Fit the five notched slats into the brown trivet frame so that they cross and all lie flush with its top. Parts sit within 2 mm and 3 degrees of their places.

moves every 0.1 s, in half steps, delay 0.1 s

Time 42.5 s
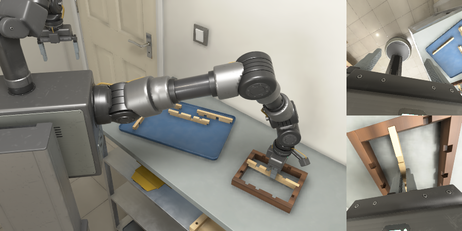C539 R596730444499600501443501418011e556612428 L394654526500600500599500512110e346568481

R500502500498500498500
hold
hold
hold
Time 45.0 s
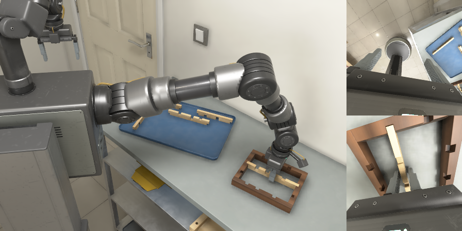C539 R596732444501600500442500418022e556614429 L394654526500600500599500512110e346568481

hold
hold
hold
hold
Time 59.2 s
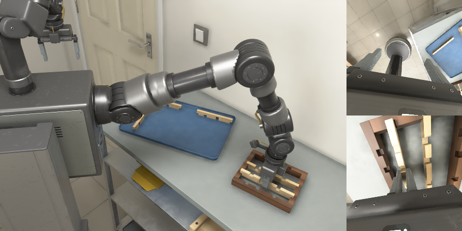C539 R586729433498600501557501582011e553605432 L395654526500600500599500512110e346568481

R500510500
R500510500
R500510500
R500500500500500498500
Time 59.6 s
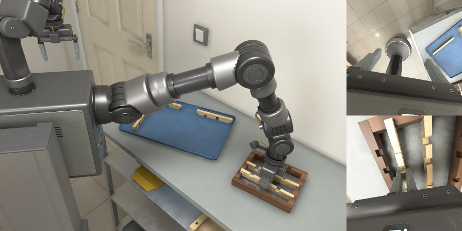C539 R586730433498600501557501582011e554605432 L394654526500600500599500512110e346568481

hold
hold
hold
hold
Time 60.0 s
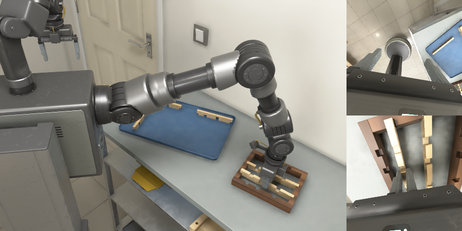C539 R586730433498600501557501582011e553605432 L395654526500600500599500512110e346568481

hold
hold
R500500500500502498500
hold
R500502502
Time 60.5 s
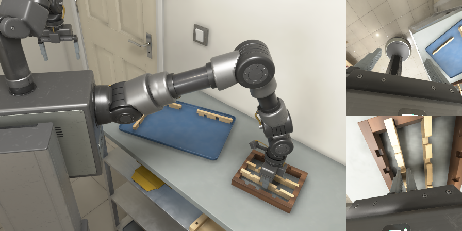C539 R586730433499600501557500582011e553605432 L395654526500600500599500512110e346568481

hold
R500502500
hold
R500502500
hold
R500504500
hold
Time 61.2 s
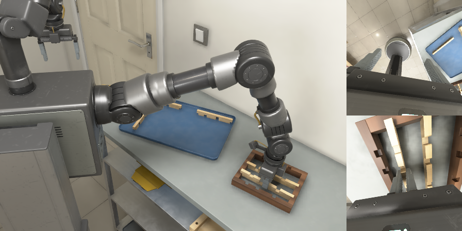C539 R586730434500600500558500582011e554605432 L395654526500600500599500512110e346568481

hold
hold
R500506500
R500508500
R498508500
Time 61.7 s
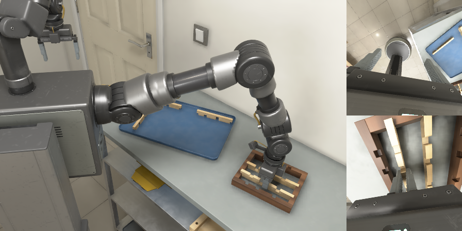C539 R587731433501600500558500582011e554605432 L394654526500600500599500512110e346568481

R500508500
R500510500
hold
R498508500
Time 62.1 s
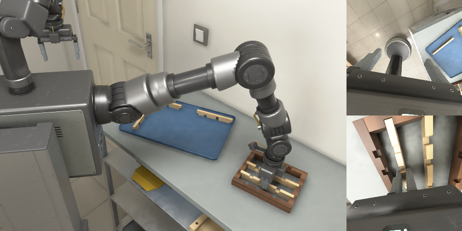C539 R587732433501600500558500582011e554606432 L394654526500600500599500512110e346568481

R498508500
R498510500
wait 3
R498506500
R500504500501502504515
R500502500
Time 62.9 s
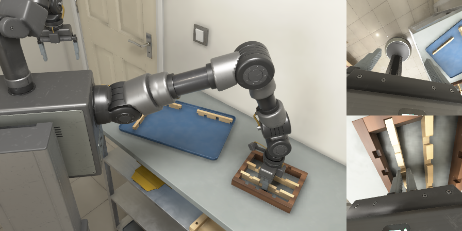C539 R587732433501600500558500582011e554606432 L394654526500600500599500512110e346568481

hold
hold
hold
hold
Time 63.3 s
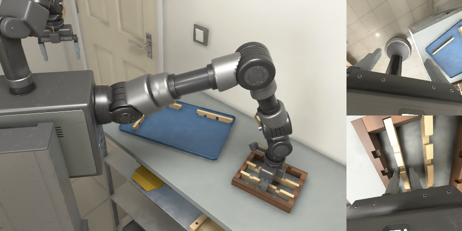C539 R587732433499600500558500581026e554607432 L395654526500600500599500512110e346568481

R498474500
R498450502
R490428508500502500500
R474426520500508500500
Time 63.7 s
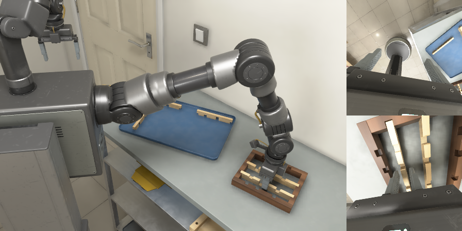C539 R587728434499600500559500581026e553603432 L395654526500600500599500512110e346568481

R447446540500516500500
R425474559500524500500
R417492569500528500500
R417494571500530500500
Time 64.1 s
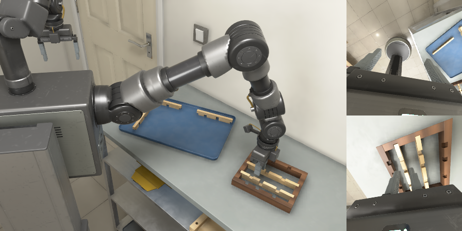C539 R577717441500600500566500575026e547592433 L394654526500600500599500512110e346568481

R415494570500530502500
R412492568500530502500
R410492567500530500500
R410494567500530500503
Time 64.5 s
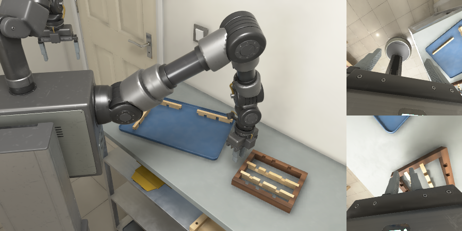C539 R561716455499600500580500560026e544588436 L395654526500600500599500512110e346568481

R412496568500530500500
R414498568500530500500
R411498569500530500500
R407498571500530502500
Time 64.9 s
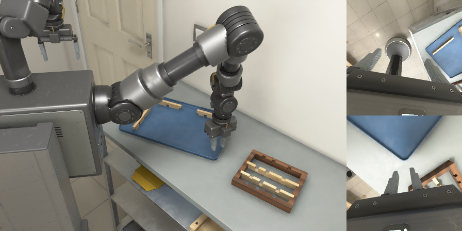C539 R543715468500600500591500542029e544588443 L395654526500600500599500512110e346568481

R409500571500530502500
R411502571500530500500
R412500574502532500500
R415498578502530500503e475512600
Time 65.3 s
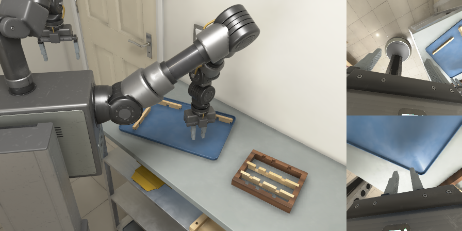C539 R525715482500600500597500522029e544592457 L395654526500600500599500512110e346568481

R417496578502530502500e456502608
R414498576500530502500
R412500574500530502500
R410504575500530500500e430504603
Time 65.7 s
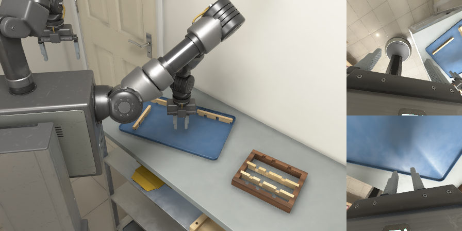C539 R508714497500600500600500501032e537593478 L395654526500600500599500512110e346568481

R411504572500528500500e443518586
R413504570502528502500e458532571
R414506568502528502500e465540565
R416508567502526502500e457538565
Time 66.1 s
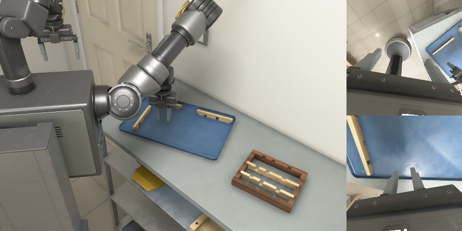C539 R491715511501600500598499482032e524596497 L394654526500600500599500512110e346568481

R412512568500524502500e447542567
R416514565500520500500e438532563
R432520554500514500500e440526552
R455522538
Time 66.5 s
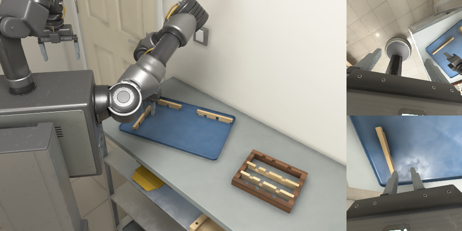C539 R474718525500600500594500465032e514603510 L395654526500600500599500512110e346568481

R479516517
R493506506
R500500500
hold
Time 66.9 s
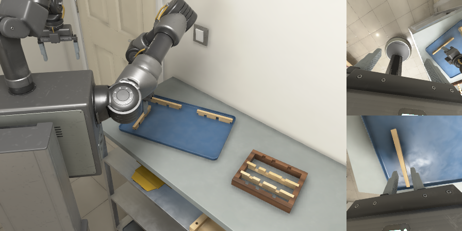C539 R468721530501600500593500463032e507606515 L395654526500600500599500512110e346568481

hold
R498514500
R498532502
R498546502
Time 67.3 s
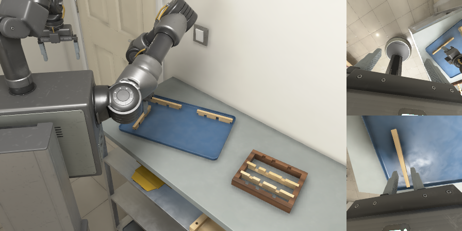C539 R467722530500600500593500463032e507606516 L395654526500600500599500512110e346568481

R498548502
R498540500
R498526502
R498512500
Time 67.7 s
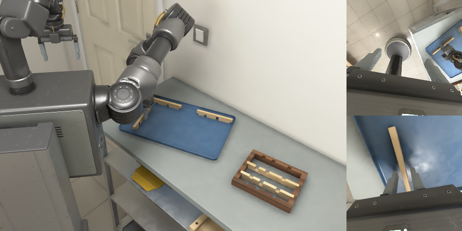C539 R467730530500600500593500463032e505613519 L395654526500600500599500512110e346568481

hold
hold
R500500500500500500468
hold
hold
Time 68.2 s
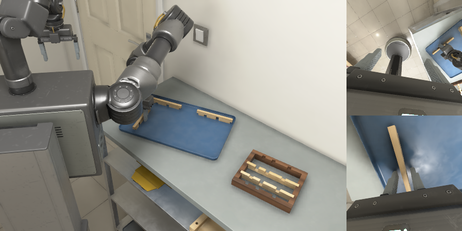C539 R467732530500600500593500463032e504615520 L395654526500600500599500512110e346568481

hold
hold
hold
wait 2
R500476498
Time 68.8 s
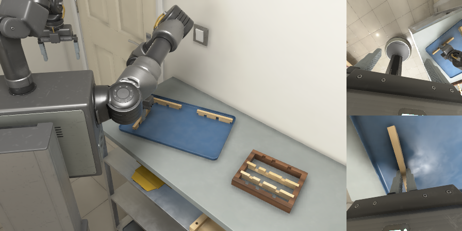C539 R467732530500600500593500463011e504615520 L395654526500600500599500512110e346568481

R500452498
R503428495e524452470
R514420487e546460459
R540438467500502500500e569474448
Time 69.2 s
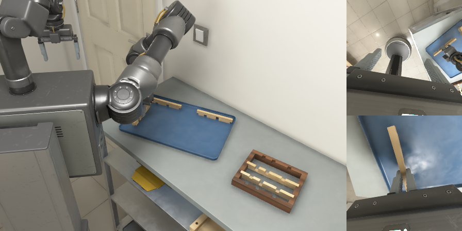C539 R467725530500600501593500463011e506609517 L395654526500600500599500512110e346568481

R566468447500504500500
R583490437498506500500e580494435
R586494434498506500500e583496429
R584494437500506500500
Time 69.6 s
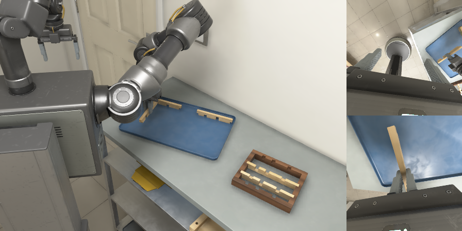C539 R478716521500600501592500461011e521605505 L395654526500600500599500512110e346568481

R583496437500506498500
R583500439500506498500
R585500441
R582500445500504500500
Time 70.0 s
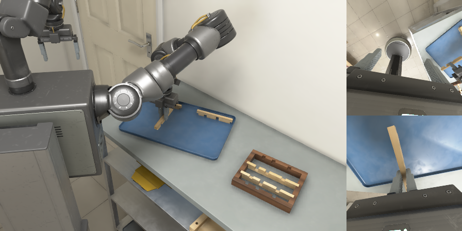C539 R495715509500600501590501457011e539608488 L395654526500600500599500512110e346568481

R579498448500506498500
R564500455
R550500465500504498500
R537500473e524540440
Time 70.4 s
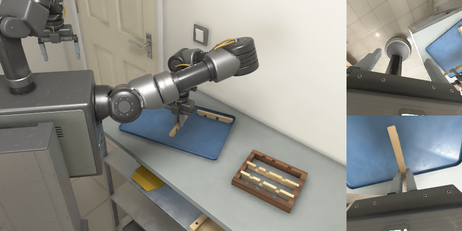C539 R510715499499600501589501454011e554620465 L395654526500600500599500512110e346568481

R534498476498502498500e507490458
R541498471e496440462
R555498461500504500500e483402450
R575498451500506500500e477394442
